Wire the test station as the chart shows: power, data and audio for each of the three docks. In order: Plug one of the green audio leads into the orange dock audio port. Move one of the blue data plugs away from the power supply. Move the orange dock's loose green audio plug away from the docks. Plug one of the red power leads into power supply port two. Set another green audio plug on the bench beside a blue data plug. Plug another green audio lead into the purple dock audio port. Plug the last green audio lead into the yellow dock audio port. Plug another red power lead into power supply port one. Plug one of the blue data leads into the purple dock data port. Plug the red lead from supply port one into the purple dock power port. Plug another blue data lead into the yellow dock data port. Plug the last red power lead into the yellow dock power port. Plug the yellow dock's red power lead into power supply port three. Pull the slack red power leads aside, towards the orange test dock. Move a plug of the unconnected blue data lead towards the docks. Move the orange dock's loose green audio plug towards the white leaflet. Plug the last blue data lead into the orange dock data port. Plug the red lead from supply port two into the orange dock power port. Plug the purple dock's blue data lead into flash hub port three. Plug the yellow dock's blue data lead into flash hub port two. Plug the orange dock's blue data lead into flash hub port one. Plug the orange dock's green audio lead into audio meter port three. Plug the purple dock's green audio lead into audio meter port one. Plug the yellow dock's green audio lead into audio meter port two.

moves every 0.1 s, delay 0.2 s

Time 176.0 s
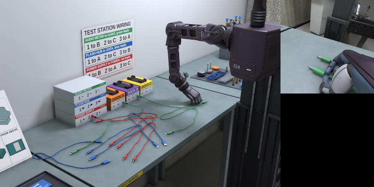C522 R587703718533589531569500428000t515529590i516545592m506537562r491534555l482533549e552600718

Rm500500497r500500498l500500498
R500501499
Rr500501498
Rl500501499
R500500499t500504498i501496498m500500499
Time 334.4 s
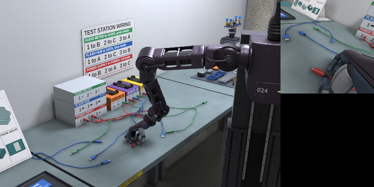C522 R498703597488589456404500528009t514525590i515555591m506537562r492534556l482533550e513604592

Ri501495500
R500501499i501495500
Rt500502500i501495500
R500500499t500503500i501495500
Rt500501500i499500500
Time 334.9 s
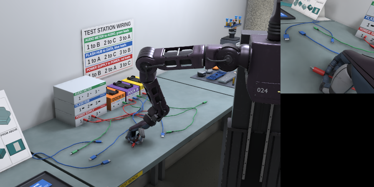C522 R498703597488589456404500528001t515529590i516548592m506537562r492534556l482533550e513604592

Rt500501499i500498498l501500499
Rt500505498i500495497m500500497r500500498l501500498
Ri501495498
R501500499t500504499r500500497l500500498
Rt500504498m500500497l500500498
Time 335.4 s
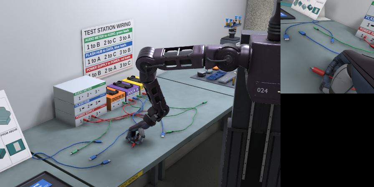C522 R498703597488589456404500528000t515529590i516545591m506537562r492534555l482533550e513604592

Rr500500498l500500498
Rm500500497r500500498l500500498
Rt500503499i500497499m500500497r500500498
R501499499t500504499i500496498m500500498l500501499
R501497499t500505498r500501498l500501499
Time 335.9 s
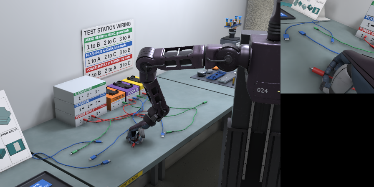C522 R498703597488589456404500528000t515530590i516544591m506537557r492534552l482533546e513604592

R500492499m500500499l500501498
R500484499i501495498
R501477499r499501499l500501499
R501471499
R501472499
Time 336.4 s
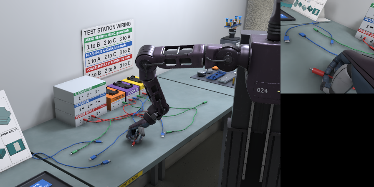C522 R498700597488589456404500528000t514530590i516544592m506537554r492534549l482534544e513601593

R501478499t501506498i501495497m500501499r500501499
R501487499
R500494499
hold
hold
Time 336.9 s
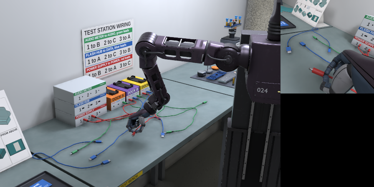C522 R498689597487589457404500528000t514530591i516544592m506538553r491536548l482535544e513589593

hold
R501500499500503500500
R501499499500506500500
R502498499500511500500
R502498499500515499500
R502498498500518499500
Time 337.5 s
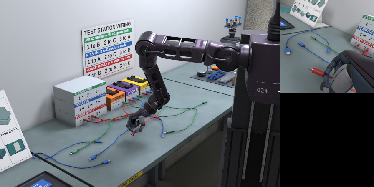C522 R498688597486589457405500531000t514530591i516544592m506538553r491536548l482535544e513589593

R501498498500519499500
R501498498500520499500
R501498498500520499500
R502498498500519499500
R502498498500519499500
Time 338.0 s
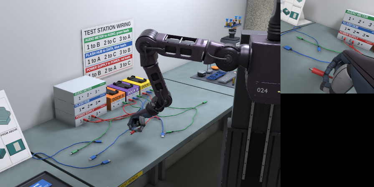C522 R498687597475589463419502559000t514530591i516544592m506538553r491536548l482535544e513586593

R502498498500520499500
R501498498500520499500
R501498499499519499500
R501498498499519499500
R501498498499520499500
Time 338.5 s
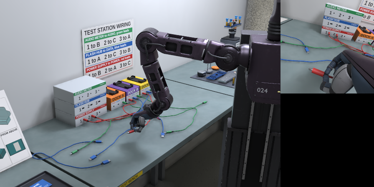C522 R498687597465590473445503583000t514530591i516544592m506538553r491536548l482535544e513584593

R501498498500520499500
R501498498500519499500e501498504
R501498498499519500500
R501498499499519500500
R501498499499520499500
